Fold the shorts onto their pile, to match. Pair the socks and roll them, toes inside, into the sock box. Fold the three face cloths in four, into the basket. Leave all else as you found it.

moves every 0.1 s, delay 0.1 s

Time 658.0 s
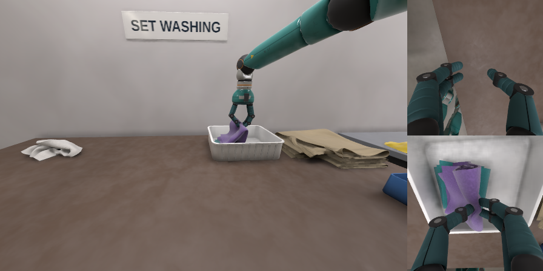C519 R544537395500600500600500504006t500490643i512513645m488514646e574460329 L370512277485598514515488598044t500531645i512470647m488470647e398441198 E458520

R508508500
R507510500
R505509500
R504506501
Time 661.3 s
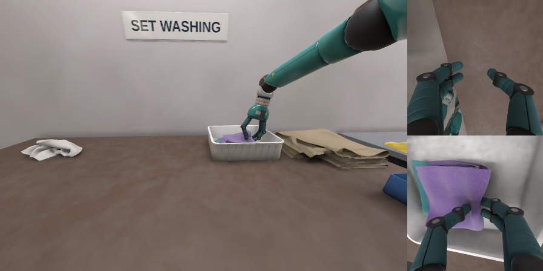C519 R556552395480598500598520504019t500481646i512518647m488518647e584469327 L370513277485598514515489598044t500531645i512470647m488470647e398441198 E458520

R503499500t500494500i500505500m500505500
R503499500t500497500
R503499501t500495500i500505500m500506500
R503500500i500503500m500504500
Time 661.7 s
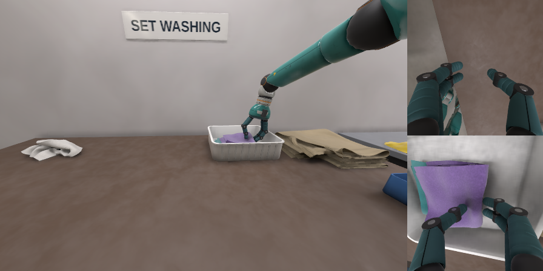C519 R557551395480598500598520504030t500476646i512523647m488523647e585469327 L370512277485598514515488598044t500531645i512470647m488470647e398441198 E458520

R503500500t500494500i500506500m500506500
R504499500t500497500i500503500m500503500
R504498500500500498500t500496500i500505500m500505500
R504497500500500496500t500497500
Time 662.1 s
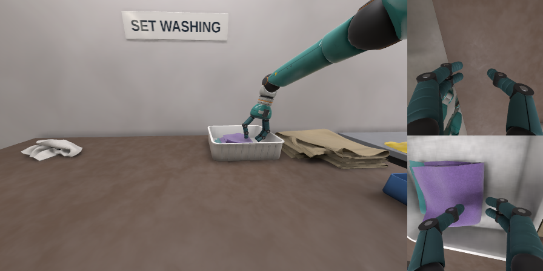C519 R559551395481598500598519504040t500471646i512528647m488528647e585468327 L370512277485598514515488598044t500531645i512470647m488470647e398441198 E458520

R505496501500500496500t500496500i500504500m500504500
R508494501500500496500i500503500m500503500
R507493500500500495500t500497500i500503500m500503500
R504492500500500495500i500503500e497490500
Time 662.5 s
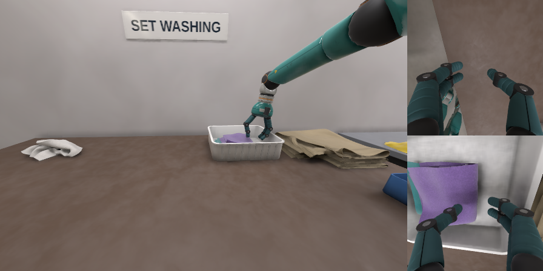C519 R561549395487599500599513504047t500467646i512532647m488532647e585466327 L370512277485598514515489598044t500531645i512470647m488470647e398441198 E458520

R501490500500500495500t500498500
R498487500500500495500t500498500m500502500
R496484500500500495500
R494481500500500496500t500498500i500502500m500502500
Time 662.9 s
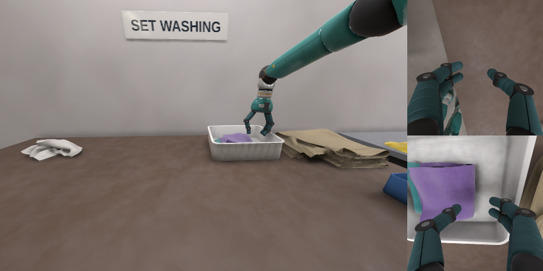C519 R561543396494600500600506504051t500465646i512534647m488534647e584462327 L370512277485598514515488598044t500531645i512470647m488470647e398441198 E458520

R493481499500500496500
R492482500500500495500
R489482502t500499500m500501500
R485481505t500499500i500501500m500502500
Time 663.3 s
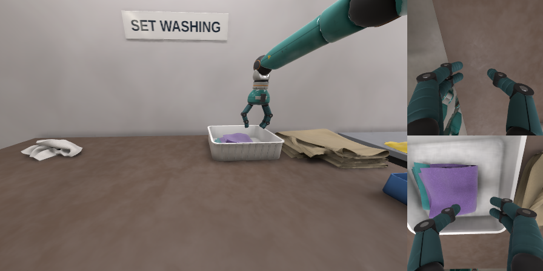C519 R558535396500600500600500503054t500464646i512535647m488535647e581458327 L370512277485598514515489598044t500531645i512470647m488470647e398441198 E458520

R481481509
R480482510t500498500i500502500m500502500
R482486509
R487491507
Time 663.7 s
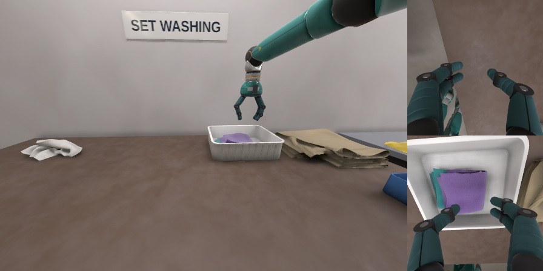C519 R550527400500600500600500504057t500462646i512536647m488537647e573458329 L370512277485598514515489598044t500531645i512470647m488470647e398441198 E458520

R493496504
hold
hold
hold
hold
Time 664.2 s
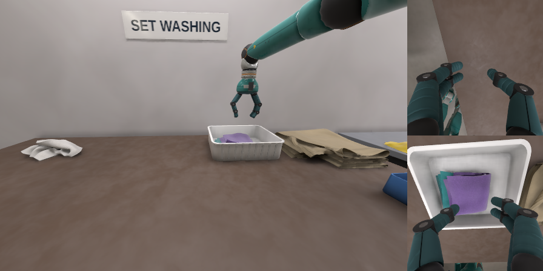C519 R548526401500600500600500504057t500462646i512537647m488537647e570459330 L370512277485598514515488598044t500531645i512470647m488470647e398441198 E458520

R500500500 B501502498
B502506495
B503509493
B504512491
B505514488
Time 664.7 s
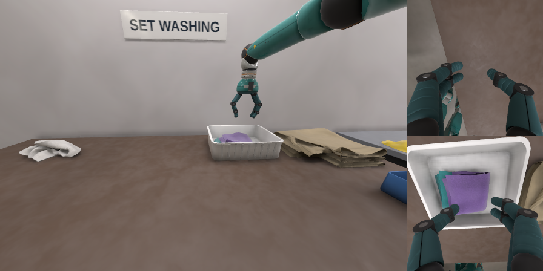C519 R548526401500600500600500504057t500462646i512537647m488537647e570459329 L370512277485598514515489598044t500531645i512470647m488470647e397441199 E458520

B506517485
B507520483
B508522482
B509524480
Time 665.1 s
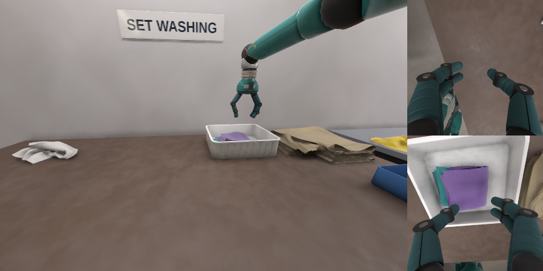C519 R548526401500600500600500503057t500462646i512537647m488537647e570459329 L370512277485598514515489598044t500531645i512470647m488470647e397441199 E458520

B509527477
B510529475
B511531474
B512533473
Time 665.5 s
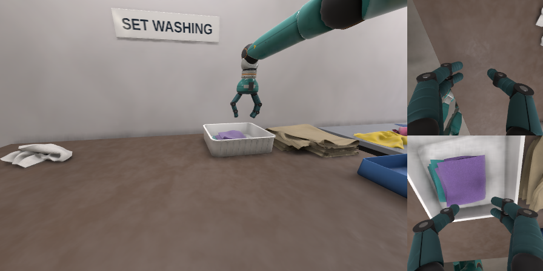C519 R548526401500600500600500504057t500462646i512537647m488537647e570459329 L370512277485598514515489598044t500531645i512470647m488470647e396441199 E458520

B513534471
B513535470
B514537469
B514538468
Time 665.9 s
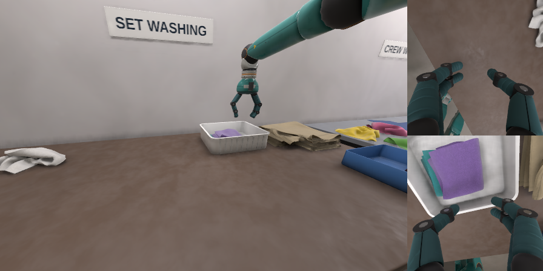C519 R548526401500600500600500503057t500462646i512537647m488537647e570459328 L370512277485598514515489598044t500531645i512470647m488470647e396441199 E458520

B514539467
B514538467
B515539467
B515539467
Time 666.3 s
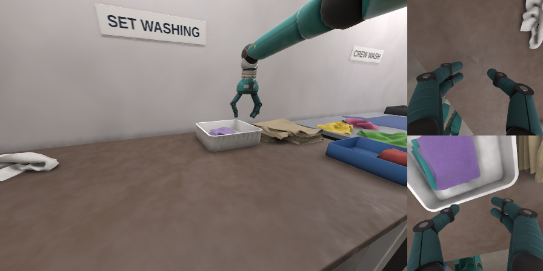C519 R548526401500600500600500503057t500462646i512537647m488537647e570459328 L370512277485598514515489598044t500531645i512470647m488470647e396441199 E458520

B515540466
B514539466
B514538468
B514538469
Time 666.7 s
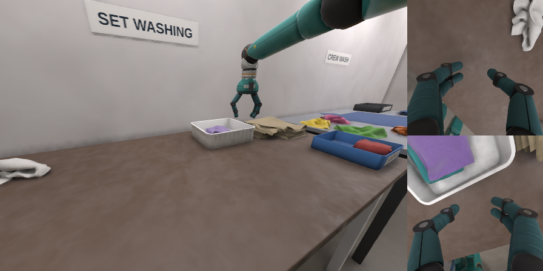C519 R548526401500600500600500504057t500462646i512537647m488537647e570459328 L370512277485598514515489598044t500531645i512470647m488470647e396441199 E458520

B514537469
B513535470
B512534471
B512533472
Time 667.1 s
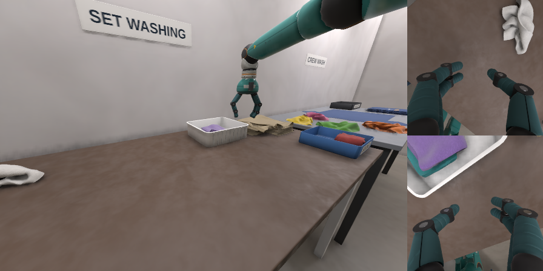C519 R548526401500600500600500504057t500462646i512537647m488537647e570459328 L370513277485598514515489598044t500531645i512470647m488470647e396441199 E458520

B511531473
B510529475
B510527478
B509525480
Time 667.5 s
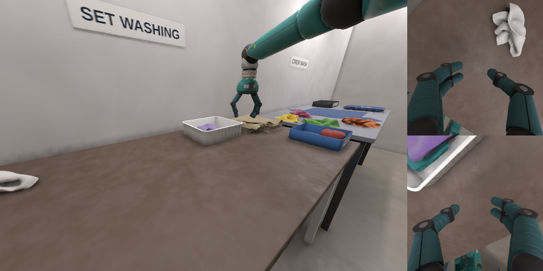C519 R548526401500600500600500504057t500462646i512537647m488537647e570459329 L370513277485598514515489598044t500531645i512470647m488470647e397441199 E458520

B508523481
B507520483
B506517485
B505514488
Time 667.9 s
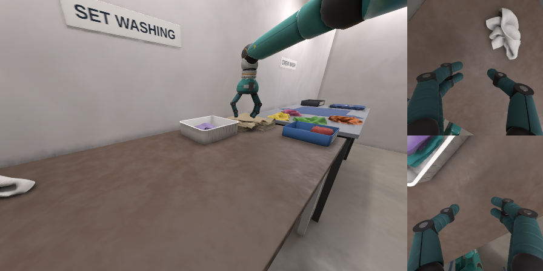C519 R548526401500600500600500503057t500462646i512537647m488537647e570459329 L370512277485598514515488598044t500531645i512470647m488470647e397441199 E458520

B504511490
B503509493
B502506495
B501503497
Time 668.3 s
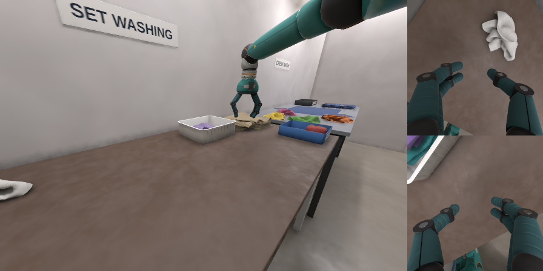C519 R548526401500600500600500504057t500462646i512537647m488537647e570459330 L370512277485598514515489598044t500531645i512470647m488470647e398441199 E458520

hold
hold
hold
hold
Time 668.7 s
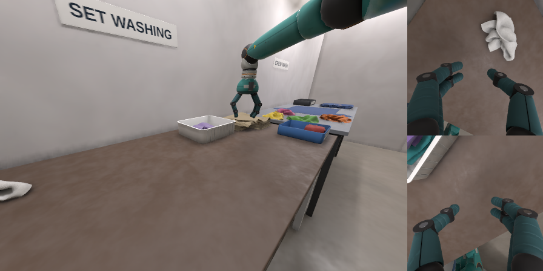C519 R548526401500600500600500503057t500462646i512537647m488537647e570459330 L370512277485598514515489598044t500531645i512470647m488470647e398441198 E458520

hold
E509501
E533504
E566507
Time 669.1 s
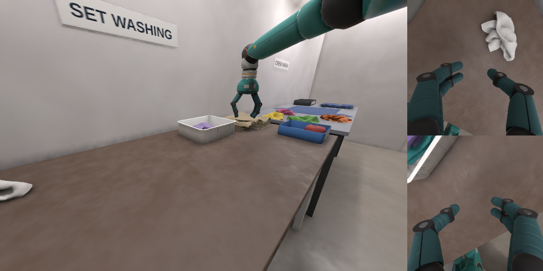C520 R551526400500600500600500502057t500462646i512537647m488537647e572459328 L371512280485598514517489598044t500531645i512470647m488470647e398441200 E459520

E598510
E622512
E632512
E627512
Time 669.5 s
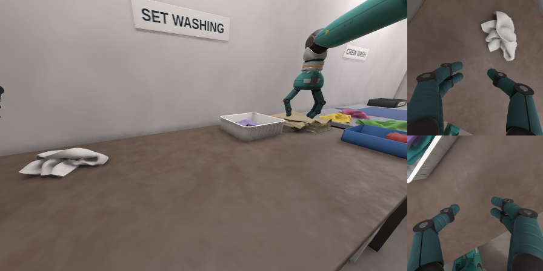C522 R617525365500600500592500461057t500462646i512537647m488537647e607458291 L403511328492598519555488583044t500531645i512470647m488470647e396440244 E483522

E607510
E575507
hold
hold
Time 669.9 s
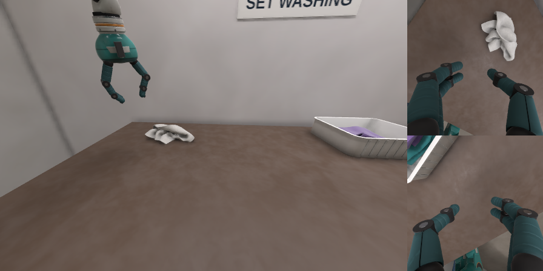C524 R664524302500600500567500426057t500462646i512537647m488537647e625457239 L456510360501598521585488552044t500531645i512470647m488470647e413439287 E508525

hold
hold
hold
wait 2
R486500502499502504500 L501501501501504500500
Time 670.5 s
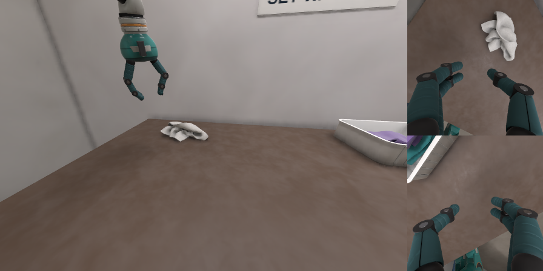C524 R667524296500600500564500423057t500462646i512537647m488537647e625457235 L460510361502598521587488548044t500531645i512470647m488470647e415439290 E510525

R471499503498505507500t500501500i500499500m500499500 L502503502502509501500i500501500m500501500
R465499504497506509500 L502506503503511501500t500499500
R466499504497506509500 L503507505503510501500
R465500505497506509500 L505509507502510501500t500496499i500503499m500503499
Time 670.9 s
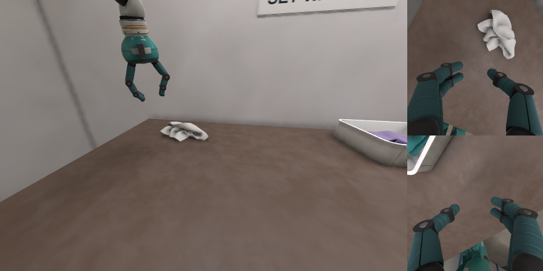C524 R655524297490599497558504419057t500463646i512536647m488536647e625455235 L461512362503597523592488537043t500531645i512470647m488471647e415440291 E510525

R466499504497506509500t500501500i500499500m500499500 L507511508502511501500t500499500i500501500m500501500
R466499504497506509500 L507514509503511501500
R466499504497506509500 L507514510503510500500
R465499504497505509500t500501500m500499500 L508515511503510500500
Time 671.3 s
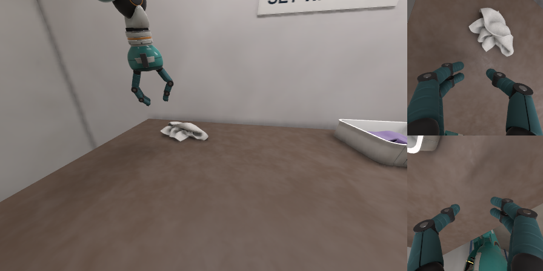C524 R640524299477597495550507414055t500463646i512536647m488536647e625455234 L464517366505596526597489522041t500529645i512472647m488472646e417445293 E510525

R465500504497505509500 L509516512503510501500i500501500
R466500504497506509500t500501500i500499500m500499500 L508516511503510501500t500496499i500503499m500503499
R467500504497506510500 L508516511503511501500t500500501i500501500m500501500
R467499504497506510500t500504499i500496499m500497499e498499502 L507516511503511501500t500497500i500503500m500503500
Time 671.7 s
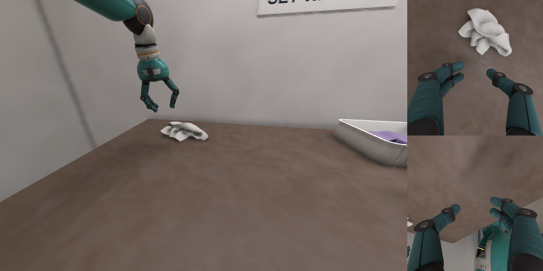C524 R625523301464593493541510409054t500464646i512535647m488535647e625455235 L468524371509595529599489506038t500528645i512473646m488473646e421451295 E510525

R466499504497506509500t500501500i500499500m500499500 L508516510503510501500t500501500i500500501m500499500
R465499504497506509500t500504500i500497500m500497500 L507514509503510501500m500500501
R466500503497506509500t500501500i500499500m500499500 L506513508503510501500t500500501
R467500503497506509500t500499500i500499500 L505512508503509501500t500499500
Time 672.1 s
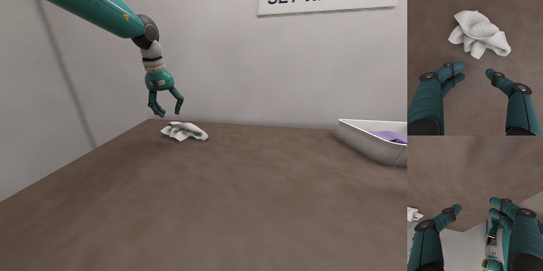C524 R610523303451587493532510406049t500467645i512533647m488533647e624456236 L471530375512594531599491490038t500528645i512473647m488473647e424457297 E510525

R466499504498506509500t500499500 L505513507503507502500t500501500i500501499m500501499
R466499504498506509500 L505513508503506503500t500499500
R466499504497506509500t500501500i500499500 L506514507503507503500t500499500
R466500504497505509500 L505515507503507503500m500501500
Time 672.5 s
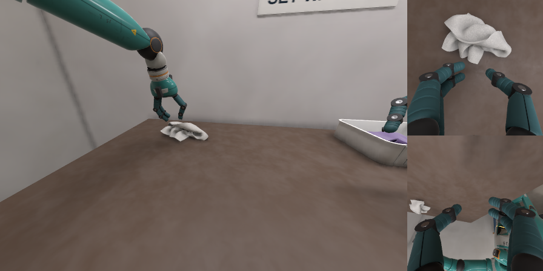C524 R595522305439579495522511403049t500466645i512532647m488532646e624457236 L473536379512593534598495479037t500528645i512474646m488474646e428462298 E510525

R466500504497505509500 L505514508503506503500m500500501
R466500504497506509500m500499500e498502504 L505514507503506503500t500496499i500503500m500502500
R466500504498506509500m500500501 L505514507503507503500t500499500i500501500m500501500
R466499503498506509500t500501500m500499500 L505514507503507503500t500496499i500502500m500503499
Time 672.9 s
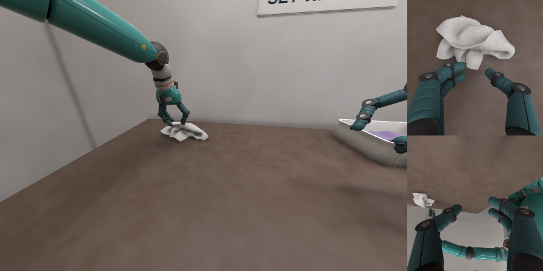C524 R579522307429570497512508401048t500467645i512532647m488532646e624459237 L476542382511592536595501469034t500526645i512475646m488475647e433467299 E510525

R466500503497506509500 L505513506503506503500t500501500i500499500m500500501
R466500504497506509500t500504499i500497499m500497499 L505511505503506503500t500497500i500502500m500502500
R466500504497506509500t500501500i500499500m500499500 L504511505503507503500t500501500i500499500m500499500
R466500503497506509500t500504500i500497500m500497500 L502509505503507503500t500497500i500502500m500503499
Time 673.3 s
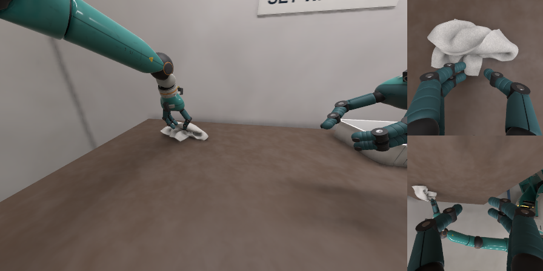C524 R564522309420560501503505400045t500469645i512531646m488531646e623462239 L478548384511591539591506460031t500524645i512476646m488476647e437472299 E510525

R466500503497506509500t500500501i500500501m500500501 L502506503503506503500t500501500i500499500m500501500
R466499504498506509500 L502505502503506503500i500501500
R469500503498506508500 L501504501503506502500
R480500502499503505500t500499500 L500502501502504501500
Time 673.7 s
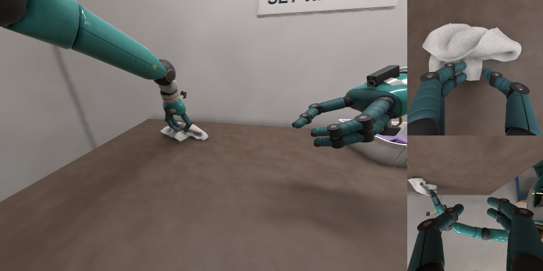C524 R549522311413550506493501400044t500469646i512530647m488530647e622466241 L479550386511590542587512452031t500524645i512476646m488477646e438474298 E510525

R493500500499501502500m500499500
hold
R501500500
L501501500
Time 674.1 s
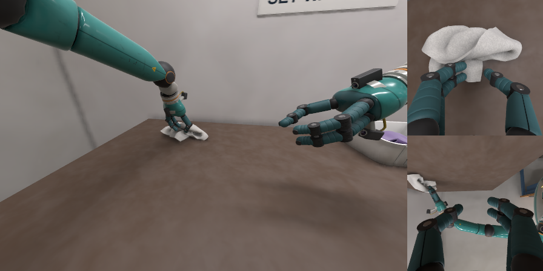C524 R546522311412547507491500400044t500469646i512530647m488530647e622467241 L478551386511590543585513450031t500525645i512477646m488477647e438474298 E510525

L500505500
L500510499
L501512499
L501512500
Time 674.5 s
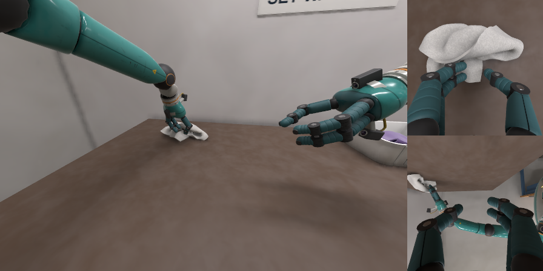C524 R546522311412547507491500400044t500469646i512530647m488530647e622467241 L479553386511590543586513450031t500525645i512477646m488477647e439476298 E510525

L500512500
L500512499
L500511500
L501511500
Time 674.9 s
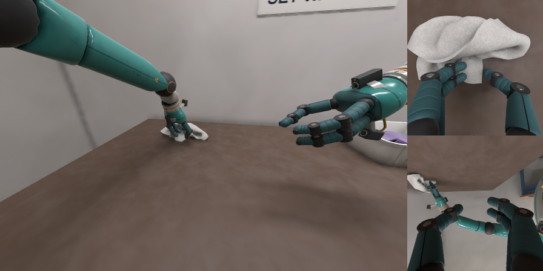C524 R546522311412547507491500400044t500469646i512530647m488530647e622467241 L479558386511590543586513450031t500525645i512477646m488477647e441480298 E510525

L500508500
Lt500497501i500502501m500502501
Lt500497500i500502500m500502500
L499506500t500492498i500506499m500506499
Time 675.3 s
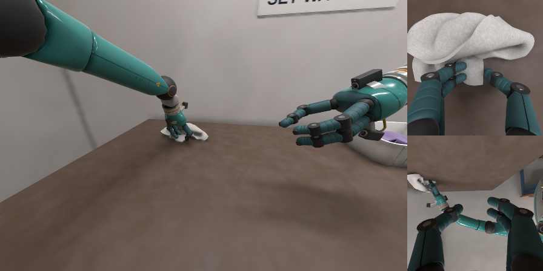C524 R546522311412547507491500400044t500469646i512530647m488530647e622467242 L479560386511589544586514450029t500524645i512478647m488477646e442482298 E510525

L498507501t500487496i500510497m500511498
L498506500t500485494i500512496m500513497
L499506499t500489496i500510497m500511498
L499506499t500493497i500507498m500510498
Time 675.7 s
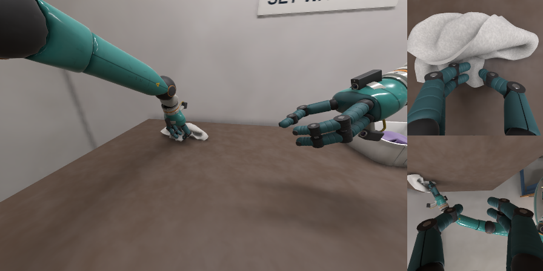C524 R546522311412547507491500400044t500469646i512530647m488530647e622467241 L477560387511589544586514450007t500510641i512488644m488485644e442482297 E510525

L499506499t500496499i500505499m500508499
L499506499
L499506499t500496499
L499506500t500495499i500505499m500507500
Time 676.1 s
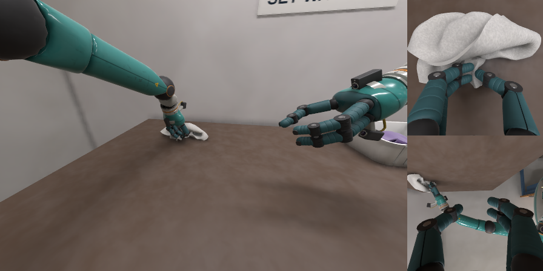C524 R546522311412547507491500400044t500469646i512530647m488530647e622467242 L477560387511589544585514450002t500508641i512490643m488489643e442483297 E510525

L498506500
hold
L498507500t500493498i500507498m500506499
hold
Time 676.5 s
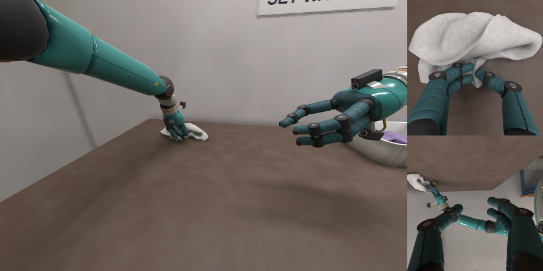C524 R546522311412547507491500400044t500469646i512530647m488530647e622467242 L476560388511589544586514450001t500509641i512490644m488491643e442483297 E510525

L499507499m500506499
Lt500492497i500507497
hold
Li500508497
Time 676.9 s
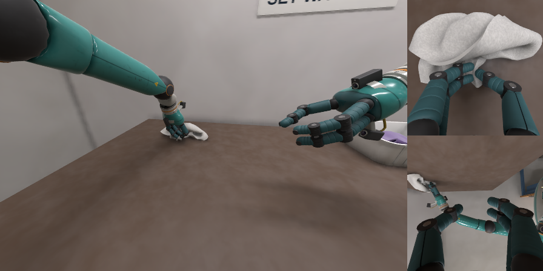C524 R546522311412547507491500400044t500469646i512530647m488530647e622467242 L476560388511589543586513450000t500508642i512491645m488491643e442483297 E510525

Lm500507498
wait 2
L499504499
L499500498
L499493497
L499485496t500491497
L500477495t500493498i500506498m500506499
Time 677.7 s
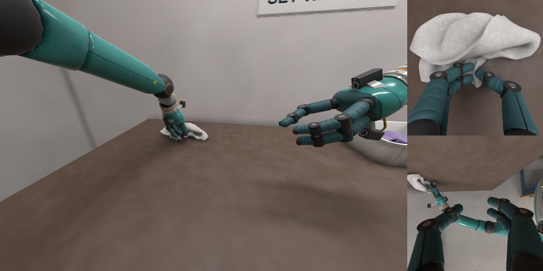C524 R546522311412547507491500400044t500469646i512530647m488530647e622467241 L476557386511590543586513450000t500508642i512491645m488491644e438478298 E510525

L500475494t500498500i500503500m500502500
L500475494t500499500i500502500
L500475494t500499500m500503500
L501474493497499497500i500500501e490478499
